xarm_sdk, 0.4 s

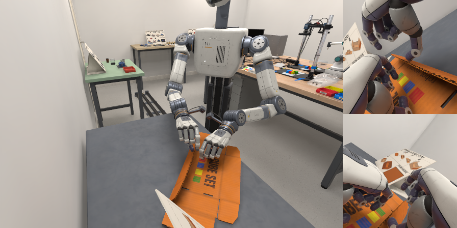R 723 127 931, 51 41 -76, 59 48 65, 39, tips 16 11 118, 15 86 119, 6 44 74, -10 40 66, -21 39 60. L 695 163 870, 49 -11 -86, -84 20 -51, 21, tips 18 -22 106, 17 -72 108, 6 -44 75, -10 -40 66, -22 -39 60. Camera 1233 313 1367, -77 -43 -47, -48 88 -1
right.set_servo_cartesian([723.0, 127.1, 931.5, 139.1, 0.1, 129.1])
right.set_gripper_position(344)
right.move_thumb(15.6, 10.9, 117.5)
right.move_index(15.1, 85.8, 119.1)
right.move_middle(6.2, 43.6, 74.3)
right.move_ring(-9.7, 40.1, 66.2)
right.move_little(-21.5, 39.1, 59.7)
left.set_servo_cartesian([695.2, 163.3, 869.7, -149.5, 0.2, -103.4])
left.set_gripper_position(189)
left.move_thumb(18.1, -21.8, 106.3)
left.move_index(16.8, -72.4, 107.5)
left.move_middle(6.1, -43.9, 74.8)
left.move_ring(-9.9, -40.4, 66.1)
left.move_little(-21.6, -38.8, 60.0)

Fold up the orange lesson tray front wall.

right.set_servo_cartesian([703.8, 85.5, 948.2, 144.0, -0.1, 125.4])
right.set_gripper_position(376)
right.move_thumb(18.1, 7.9, 118.5)
right.move_index(15.1, 86.0, 119.1)
right.move_middle(6.5, 43.6, 74.5)
right.move_ring(-9.7, 39.5, 66.2)
right.move_little(-20.5, 39.2, 59.7)
left.set_servo_cartesian([694.1, 161.6, 887.3, -148.8, -0.1, -102.9])
left.set_gripper_position(266)
left.move_thumb(22.1, -11.9, 106.3)
left.move_index(16.4, -72.0, 108.0)
left.move_middle(6.1, -43.4, 74.7)
left.move_ring(-10.0, -40.5, 65.4)
left.move_little(-21.4, -38.9, 60.0)
